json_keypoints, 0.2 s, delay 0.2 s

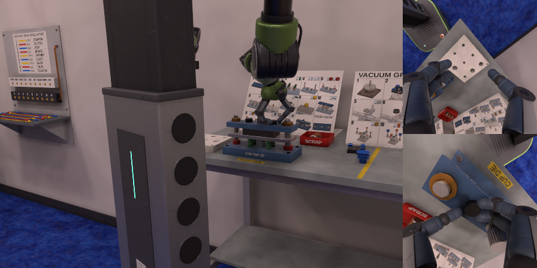R 430 99 115, 0 0 -100, -89 45 0, 21, tips 0 -21 127, 12 19 130, -12 16 128. L 319 428 204, 0 0 -100, 51 86 0, 65, tips 0 42 145, 12 -40 146, -12 -41 146. Base. Camera -558 -728 387, 61 76 -23, 77 -63 -5
{"right": {"points": [430.1, 98.5, 234.8, 448.0, 89.4, 114.8, 411.4, 107.9, 114.9], "thumb": [0.0, -20.8, 127.4], "index": [11.5, 18.7, 130.3], "middle": [-11.5, 16.0, 127.6]}, "left": {"points": [319.5, 428.2, 324.0, 341.1, 464.6, 203.9, 297.9, 391.5, 204.1], "thumb": [0.0, 41.6, 145.1], "index": [11.5, -40.2, 146.2], "middle": [-11.5, -40.7, 146.1]}, "base": [0.0, 0.0, 0.000]}

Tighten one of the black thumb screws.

{"right": {"points": [427.6, 98.8, 235.5, 461.2, 81.9, 115.3, 393.2, 116.3, 115.7], "thumb": [0.0, -35.8, 129.9], "index": [11.5, 41.2, 129.4], "middle": [-11.5, 34.9, 130.5]}, "left": {"points": [318.6, 428.3, 324.2, 340.6, 465.1, 204.1, 296.9, 391.0, 204.2], "thumb": [0.0, 42.2, 144.9], "index": [11.5, -41.1, 146.0], "middle": [-11.5, -41.1, 145.9]}, "base": [-0.2, -0.1, 0.000]}
